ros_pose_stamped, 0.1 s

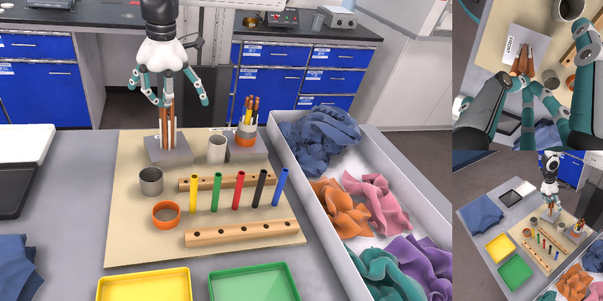R 387 -135 194, -2 2 -100, 91 -41 -2, 2, tips 0 -8 145, 90 -29 145, 6 8 146, -5 8 145, -96 -31 142. Camera 995 -156 548, -74 23 -63, 21 97 11
pose: {position: {x: 0.3868, y: -0.1354, z: 0.1937}, orientation: {x: -0.838, y: -0.545, z: 0.003, w: 0.013}}
gripper: {position: 0.0024}
thumb: {thumb_x: 0.0000, thumb_y: -0.0081, thumb_z: 0.1450}
index: {index_x: 0.0896, index_y: -0.0293, index_z: 0.1450}
middle: {middle_x: 0.0058, middle_y: 0.0078, middle_z: 0.1460}
ring: {ring_x: -0.0052, ring_y: 0.0084, ring_z: 0.1447}
little: {little_x: -0.0962, little_y: -0.0314, little_z: 0.1423}

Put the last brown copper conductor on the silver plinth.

pose: {position: {x: 0.3865, y: -0.1352, z: 0.1951}, orientation: {x: -0.838, y: -0.545, z: 0.003, w: 0.013}}
gripper: {position: 0.0000}
thumb: {thumb_x: 0.0000, thumb_y: -0.0005, thumb_z: 0.1406}
index: {index_x: 0.0916, index_y: -0.0303, index_z: 0.1440}
middle: {middle_x: 0.0001, middle_y: 0.0003, middle_z: 0.1412}
ring: {ring_x: -0.0021, ring_y: 0.0028, ring_z: 0.1416}
little: {little_x: -0.0982, little_y: -0.0314, little_z: 0.1413}
